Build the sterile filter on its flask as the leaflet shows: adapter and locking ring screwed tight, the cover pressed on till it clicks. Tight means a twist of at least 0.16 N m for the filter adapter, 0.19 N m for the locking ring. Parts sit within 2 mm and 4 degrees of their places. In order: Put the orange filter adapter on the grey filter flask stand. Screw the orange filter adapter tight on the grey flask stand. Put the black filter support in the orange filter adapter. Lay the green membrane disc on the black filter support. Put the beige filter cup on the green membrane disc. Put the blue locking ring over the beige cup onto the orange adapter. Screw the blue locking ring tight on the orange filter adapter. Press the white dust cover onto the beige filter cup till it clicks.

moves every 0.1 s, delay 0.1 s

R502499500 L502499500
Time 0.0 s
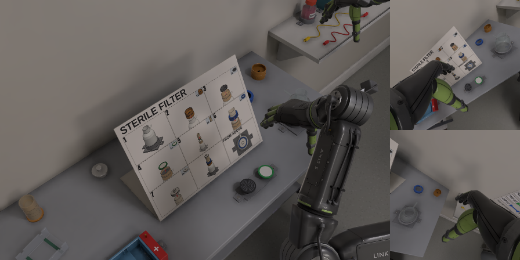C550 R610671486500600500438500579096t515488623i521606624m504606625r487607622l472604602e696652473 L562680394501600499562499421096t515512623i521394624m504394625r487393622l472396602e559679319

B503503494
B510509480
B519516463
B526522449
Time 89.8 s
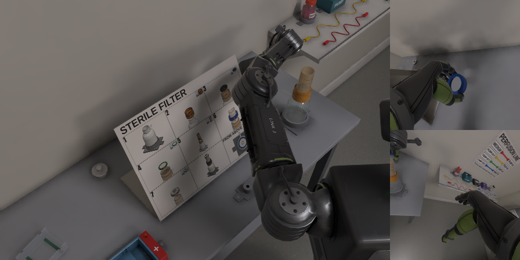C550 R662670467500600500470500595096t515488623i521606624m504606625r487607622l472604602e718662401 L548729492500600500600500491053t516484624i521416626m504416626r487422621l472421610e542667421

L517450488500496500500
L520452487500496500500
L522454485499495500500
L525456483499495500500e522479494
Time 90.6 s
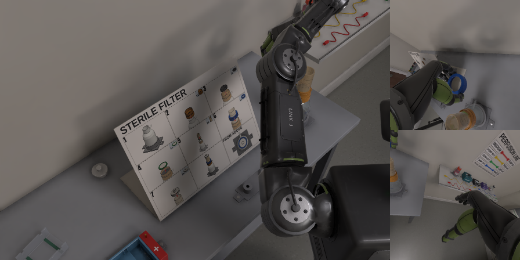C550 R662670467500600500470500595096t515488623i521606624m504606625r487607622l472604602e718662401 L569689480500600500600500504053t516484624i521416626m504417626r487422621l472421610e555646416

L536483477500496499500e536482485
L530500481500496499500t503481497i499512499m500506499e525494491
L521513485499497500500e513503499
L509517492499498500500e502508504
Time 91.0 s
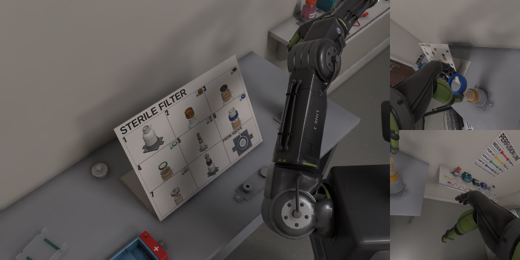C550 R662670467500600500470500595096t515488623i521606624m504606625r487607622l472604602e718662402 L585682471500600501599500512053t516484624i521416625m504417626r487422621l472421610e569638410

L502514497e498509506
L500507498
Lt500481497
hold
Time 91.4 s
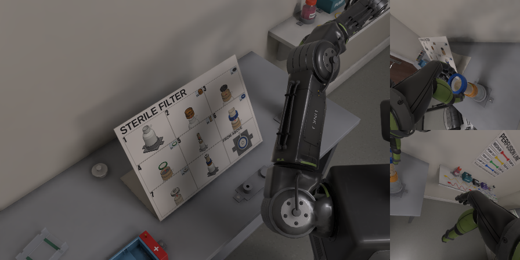C550 R662670467500600500470500595096t515488623i521606624m504606625r487607622l472604602e718662402 L588688470500600500599500513053t517484625i521416625m504417626r487422621l472421610e569640411

hold
L498503498
L497508497
L498511497e494507505
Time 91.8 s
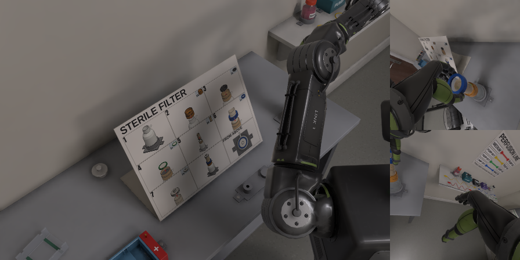C550 R662670467500600500470500595096t515488623i521606624m504606625r487607622l472604602e718662402 L588689469500600500599500513053t517484625i521416625m504417626r487422621l472421610e568640411

L499511497e494509506
L499510498e496508505
L499507499e498507504
L499503499t499481496
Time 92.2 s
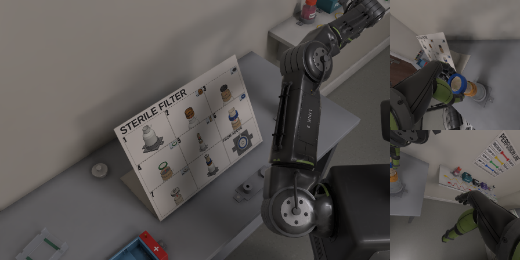C550 R662670467500600500470500595096t515488623i521606624m504606625r487607622l472604602e718662402 L588694469500600500599500513053t517484625i521416625m504417626r487422621l472421610e565642413

L499501498
hold
hold
L498503499
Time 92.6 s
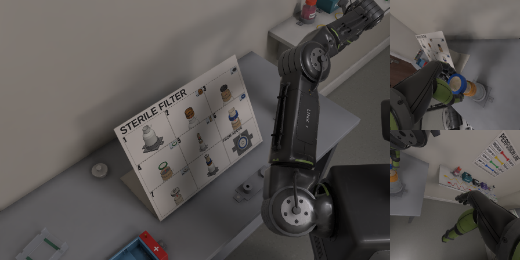C550 R662670467500600500470500595096t515488623i521606624m504606625r487607622l472604602e718662401 L588695469500600500599500513053t515484624i521416625m504416626r487422621l472421610e565643414

L498507499
L499511499e496512505
L499514499e494516507
L499517499e494517507
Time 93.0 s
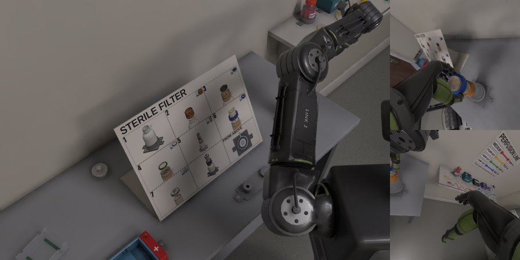C550 R662670467500600500470500595096t515488623i521606624m504606625r487607622l472604602e718662402 L588699469500600500599500513053t515484624i521416625m504416626r487422621l472421610e563645415

L499518499e496517507
L499517498e497514505
L499514498t502482497m501507498e497513504
L499510499e498510503
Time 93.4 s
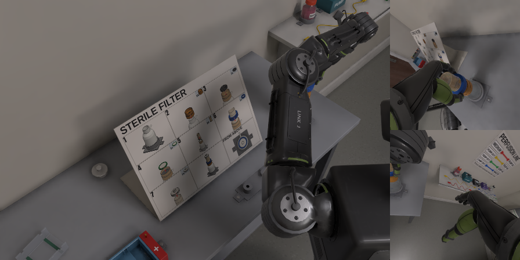C550 R662671467500600500470500595096t515488623i521606624m504606625r487607622l472604602e718662402 L588707469500600500599500513053t515484624i521416625m504416626r487422621l472421610e561652418

L499507499e500507502
Le501505501
L499500499
hold
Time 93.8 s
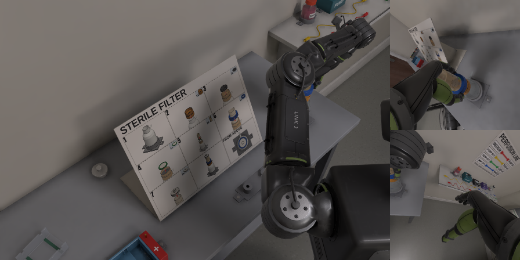C550 R662670467500600500470500595096t515488623i521606624m504606625r487607622l472604602e718662401 L588711469500600500599500513053t516484624i521416625m504417625r487422621l472421610e560655419

hold
L499499498500522500500t501480496i499513499
L498499497500544500500t501479496i499514499m500507499
L497499497501551500500
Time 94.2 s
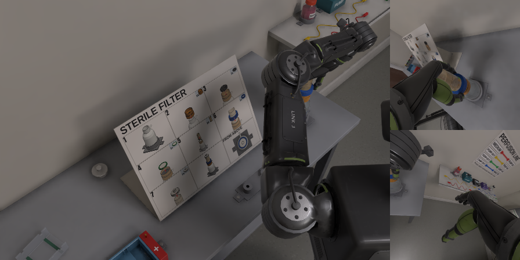C550 R662670467500600500470500595096t515488623i521606624m504606625r487607622l472604602e718662402 L588711469500600500600500490053t516484624i521416625m504417625r487422621l472421610e557654419

L497499497500551500500
L497499497500550500500
L497499497500550500500
L497499497500551500500t498479496
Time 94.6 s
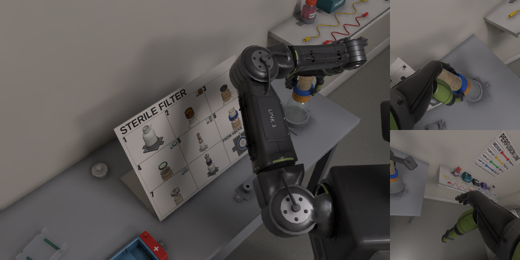C550 R662670467500600500470500595096t515488623i521606624m504606625r487607622l472604602e718662402 L588711468500600500564500423052t518484624i521416626m504417625r487422621l472421610e538648416

L497499498500551500500
L497499498500551500500e456511485
L496499498500551500500
L496499498500547499500
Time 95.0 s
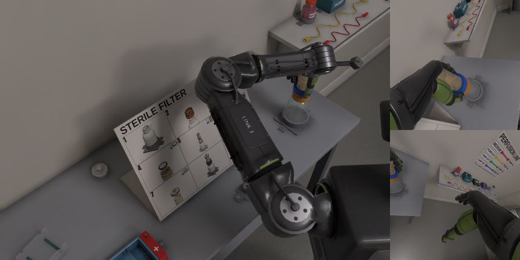C550 R662670467500600500470500595096t515488623i521606624m504606625r487607622l472604602e718662401 L587711468499600500491500400052t517483624i521415626m504416625r487422621l472421610e518652410

L497498499500543499500
L497498500500540500500t499481496i499517498m501509498
L497498500500539500500e495516501
L497498500499538499500e501513504
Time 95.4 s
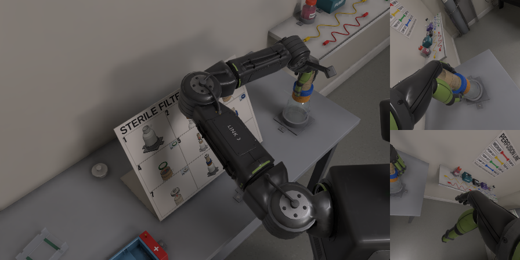C550 R662670467500600500470500595096t515488623i521606624m504606625r487607622l472604602e718662401 L586711468499600501432500427052t516483624i520415625m504416625r487422621l472421610e507659407

L497498501499539499500
L498498501500541499500
L498498501500544500500
L498498502499548500500
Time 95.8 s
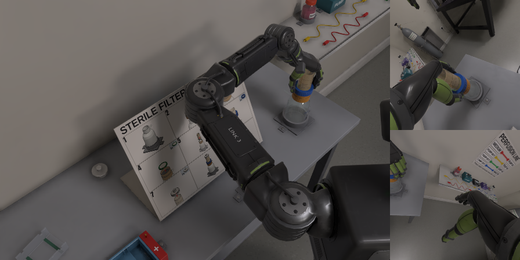C550 R662670467500600500470500595096t515488623i521606624m504606625r487607622l472604602e718662401 L586711468499600501402500479052t516483624i520415625m504416625r487422621l472421610e510667410

L498498502499550500500e549506522
L499498502500549500500
L499498501500541500500t499487498i500510500m501506500
L499498500499522500500t499497500i500503500m500501500
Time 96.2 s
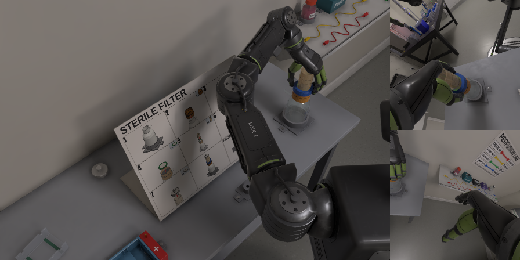C550 R662670467500600500470500595096t515488623i521606624m504606625r487607622l472604602e718662401 L586711469500600501413499550052t517483624i521415625m504416625r487422621l472421610e530671419

L499498499499500500500t499502500i500499500m500499500r500498500l500498500
L499498497500478500500t499503500i499497500m500497500r500496500l500496500e470499492
L500498495500462500500t499508500i499494500m500494500r500491500l500493500
L500498494499454500500t500514500i500491500m500492500r500489500l500490499
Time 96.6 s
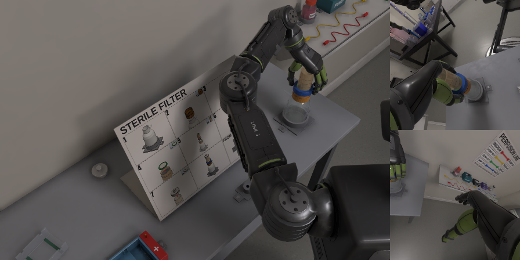C550 R662671467500600500470500595096t515488623i521606624m504606625r487607622l472604602e718662402 L586711469499600501408499540059t516486624i520412625m504413625r487419621l472417610e531670419

L501498496499450499500t500510500i501497500m500498500r500491500e456493480
L501499498499452499500i501502500l501496499e465487480
L501499498499455499500e477476483
L501499499500457499500
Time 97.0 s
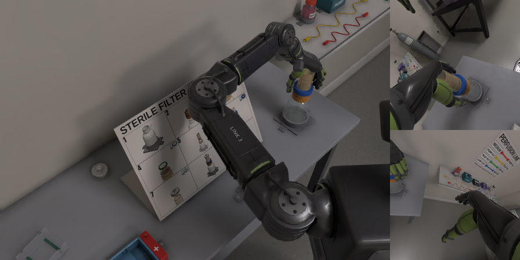C550 R662670467500600500470500595096t515488623i521606624m504606625r487607622l472604602e718662401 L587711468499600500405499470073t516497625i521408625m504409625r487409621l472408608e512667411

L500499499500459499500t499500500l500499500
L500500499500461499500
L500499500500462499500
L500499500500461500500e518470500
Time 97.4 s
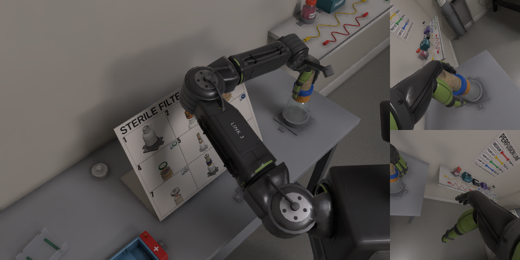C550 R662670467500600500470500595096t515488623i521606624m504606625r487607622l472604602e718662401 L587711468500600500439500421073t515498624i521409625m504410625r487409621l473408608e509655406

L500499499500459500500
L500499500500454500500e532477507
L500500500500450500500
L500499501500448500500e546487512
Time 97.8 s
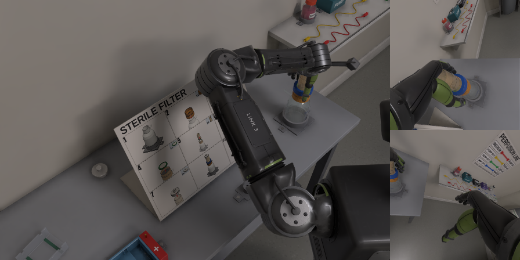C550 R662670467500600500470500595096t515488623i521606624m504606625r487607622l472604602e718662401 L587711468500600500500500400073t515498624i521409625m504410625r487409621l473408608e519644407

L499498500500448500500
L499499500500448501500
L499500499499448500500e548506512
L499500499499449500500
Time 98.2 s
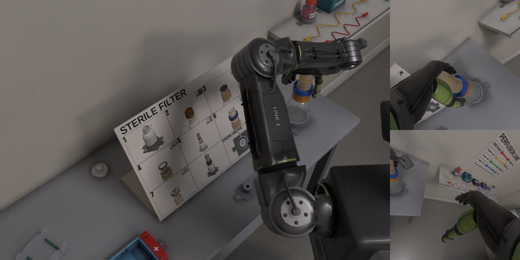C550 R662670467500600500470500595096t515488623i521606624m504606625r487607622l472604602e718662402 L587711469500600501571501430073t515498624i521409626m504410625r487409621l473408608e538641412

L499499499499449500500t500499500r500503500l500501500
L500499498499449500500t500492500i500504500m500502500e535532512
L500499498500455500500t500496500m500505500r500506500l499505501e527538512
L498500498500475500500t500496500i500504500m500505500r500505500l499502500
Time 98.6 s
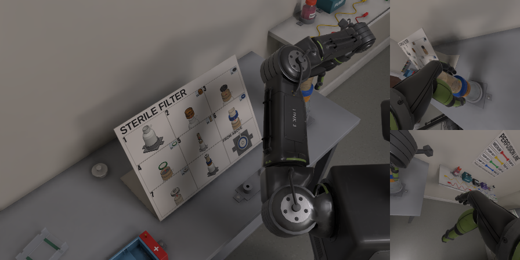C550 R662670467500600500470500595096t515488623i521606624m504606625r487607622l472604602e718662402 L587710469500600500600500500067t515493625i521411625m504411625r487412621l474413610e556649417

L498500498500492500500t500496500i500505500m500505500r500505500l499500499
Li500505500m500505500r500505500l499497498
Lt500496500i500505500m500505500r500505500l499497498
Lt500501500i500505500m500505500r500505500l499497498
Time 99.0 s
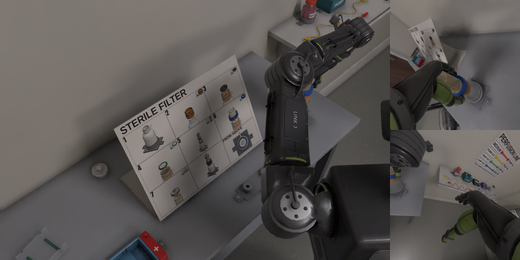C550 R662670467500600500470500595096t515488623i521606624m504606625r487607622l472604602e718662402 L587710469499600500599501515058t515491625i521417625m504418625r487418621l473417611e559655419

Li500505500m500505500r500505500l499492498
L499499499500507499500t500499500i500501500m499500500
L499499499500527499500t500489499i500504499m500502499
L499499499500544500500t501480498i500509499m500504499l500499500
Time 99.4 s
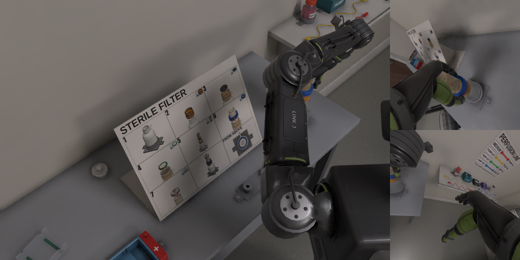C550 R662670467500600500470500595096t515488623i521606624m504606625r487607622l472604602e718662402 L587710469500600500600500505056t515491625i521420626m504420625r487424621l472411609e558654419

L499499498500551500500t501476497i499512499m501506499e463482493
L499499498500552500500
L499499498500551500500t500476496i499514498m500509499r500502500
L498499498500551500500t499477496e456496489
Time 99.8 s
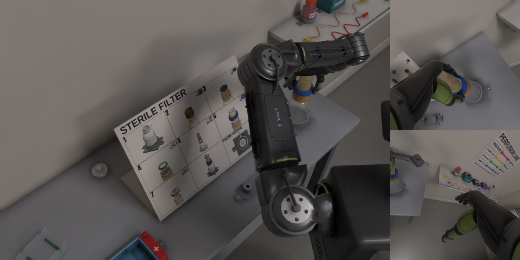C550 R662670467500600500470500595096t515488623i521606624m504606625r487607622l472604602e718662401 L587711469500600500575500434053t517488625i521420626m504420625r487424621l472411609e542647416

L498499498500551500500r500502500
L498499498500551500500
L498499498500551499500e458512487
L498499498500549499500
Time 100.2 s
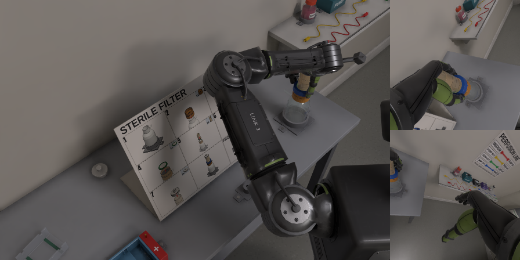C550 R662670467500600500470500595096t515488623i521606624m504606625r487607622l472604602e718662402 L588711469499600500506500400052t517487624i521420626m503420626r487426621l472411609e523648411

L498499498500546500500
L498499498500543500500t497478496i500516498
L498498498500541499500
L498498499500540499500
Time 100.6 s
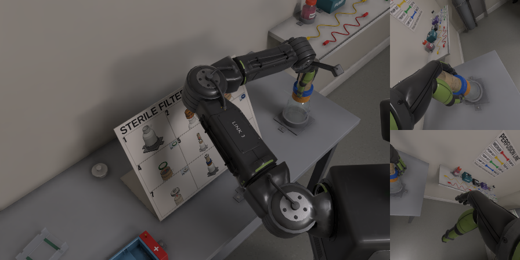C550 R662670467500600500470500595096t515488623i521606624m504606625r487607622l472604602e718662401 L588711468499600500441500419052t515487624i521420626m503419626r487426621l472411609e510655407

L497498500500539499500
L497498500499541499500
L498498500499542500500
L498498500500545500500
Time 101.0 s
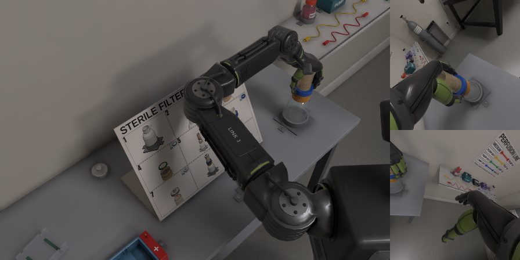C550 R662670467500600500470500595096t515488623i521606624m504606625r487607622l472604602e718662401 L587711468500600500405500468052t515487624i522420626m503419626r487426621l472411609e510666409

L498498500500549500500
L498498501499551500500t501478497e552503521
L498498501499551500500t501480497i499514498m501509498
L499498500500535500500t500491499i499506499m500504499
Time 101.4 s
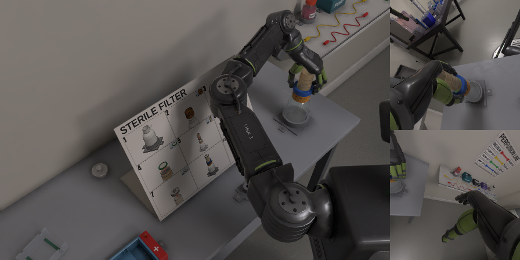C550 R662671467500600500470500595096t515488623i521606624m504606625r487607622l472604602e718662402 L587711468500600500409500541052t516487624i522419626m503419626r487426621l472411609e525671418

L499498499t499501500i500499500m500499500
L498498499500487500500t498502500i500498500m500497500r500497500l500497499
L498498498500464500500t498504500i500496500m500495500r500495500l500495498e457500489
L498499497499453500500t499510500i500490500m500490500r500485500l500492497
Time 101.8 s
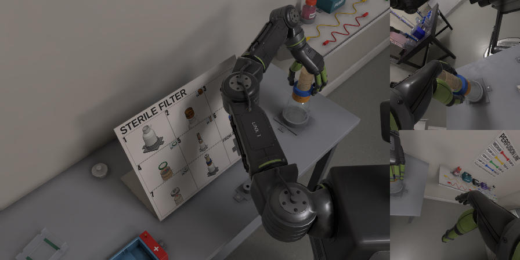C550 R662670467500600500470500595096t515488623i521606624m504606625r487607622l472604602e717662402 L587711469500600501411500545057t515489625i522417626m504417626r487425621l472409609e533671420

L499499497499449499500t500508500i499491500m500492500r500485500l500496498
L501499498500451499500i499496500m500496500l500499500e463488480
L501499499500454499500t500501500l500502501e474476482
L501499499499457499500
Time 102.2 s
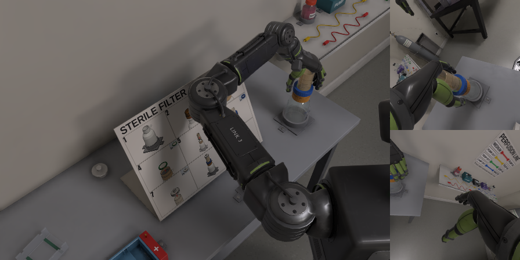C550 R662670467500600500470500595096t515488623i521606624m504606625r487607622l472604602e718662401 L587711468499600500404499473074t515497625i521408626m504409626r487409621l473406607e513668412

L501499499500459499500
L500500499500461499500
L500499499500461499500
L500499499500461500500e516470500
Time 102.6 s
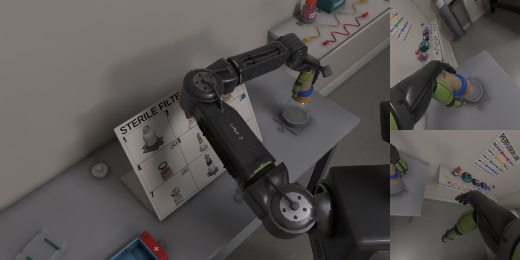C550 R662670467500600500470500595096t515488623i521606624m504606625r487607622l472604602e718662402 L587711468500600500437500423074t515498625i521409626m504409626r487409621l472407608e508657407

L500499500500460500500
L500499500500455500500e530478507
L500500500500450500500
L500499500500449500500e544487513
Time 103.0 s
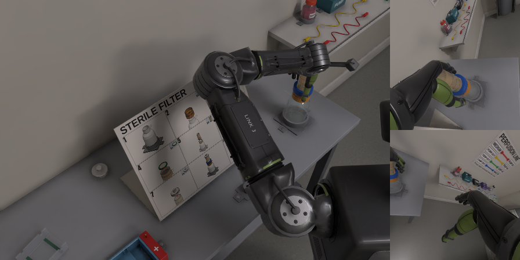C550 R662671467500600500470500595096t515488623i521606624m504606625r487607622l472604602e718662401 L587711468500600500497500400074t515498625i521409626m504409626r487409621l472407608e517646408

L499499500500449500500
L499499500500448500500e548499513
L499500499499448500500
L499500499499449500500e546509510
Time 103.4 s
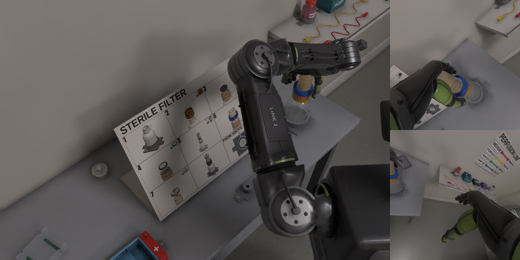C550 R662670467500600500470500595096t515488623i521606624m504606625r487607622l472604602e718662401 L587710469500600501568501427074t515498625i521409626m504409626r487409621l472407608e537642413

L499500499499449500500t500497500i500503500m500503500r500502500l500502501
L500499499500449500500t500495500i500501500m501501499e537530512
L499499499500452500500t500497500i500503500m500504500r500505500l500504501
L498500498499470499500t500496500i500503500m500505500r500505500l500505501
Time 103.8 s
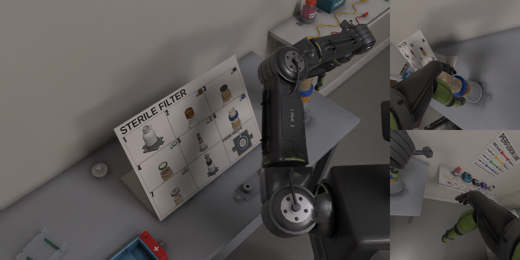C550 R662670467500600500470500595096t515488623i521606624m504606625r487607622l472604602e718662402 L587710469500600501600500497068t515494625i521411626m504411625r487411621l472409609e555650418

L499500498499490499500t500496500i500503500m500505500r500505500l500505500
L499500498500499500500i500503500m500505500r500505500l500505500
L499499498t500497500i500503500m500505500r500505500l500504500
Lt500496500i500504500m500505500r500505500l500505500
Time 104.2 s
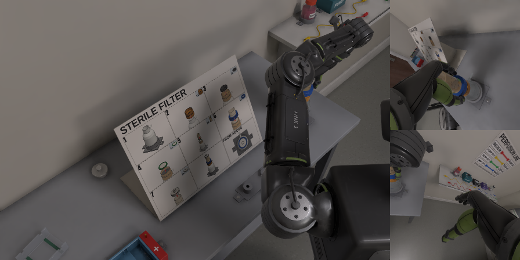C550 R662670467500600500470500595096t515488623i521606624m504606625r487607622l472604602e718662402 L587711469500600500599500514060t515491625i521414626m504417625r487418621l473416609e559655419

Lt500501500i500504500m500505500r500505500l500505500
L499499499500503500500i500504500m500500499r500505500l500504500e497504501
L499499499500522500500i500504500r500505500l500505500e483497500
L499499499500542500500i500505500r500505500l500505500e470484496
